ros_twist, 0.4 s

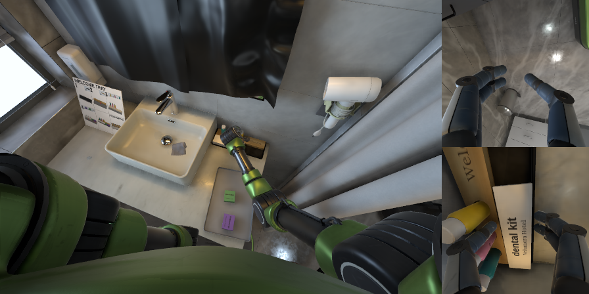R 612 -22 838, 12 -3 -99, -96 24 -13, 63, tips 0 -41 145, 12 39 147, -12 39 146. L 47 480 743, 0 34 -94, -51 -81 -29, 30, tips 0 24 145, 12 -23 146, -12 -23 146. Base. Camera 99 7 1692, 49 5 -87, 9 -100 0

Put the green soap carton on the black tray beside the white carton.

right_twist: {linear: {x: -0.075, y: 0.001, z: 0.132}, angular: {x: 0.10, y: -0.09, z: 0.09}}
right_gripper: {position: 0.063}
right_thumb: {thumb_x: 0.000, thumb_y: 0.000, thumb_z: 0.000}
right_index: {index_x: 0.000, index_y: 0.000, index_z: 0.000}
right_middle: {middle_x: 0.000, middle_y: 0.000, middle_z: 0.000}
left_twist: {linear: {x: 0.000, y: 0.000, z: 0.000}, angular: {x: 0.00, y: 0.00, z: 0.00}}
left_gripper: {position: 0.030}
left_thumb: {thumb_x: 0.000, thumb_y: 0.000, thumb_z: 0.000}
left_index: {index_x: 0.000, index_y: 0.000, index_z: 0.000}
left_middle: {middle_x: 0.000, middle_y: 0.000, middle_z: 0.000}
cmd_vel: {linear: {x: 0.000, y: 0.000}, angular: {z: 0.000}}
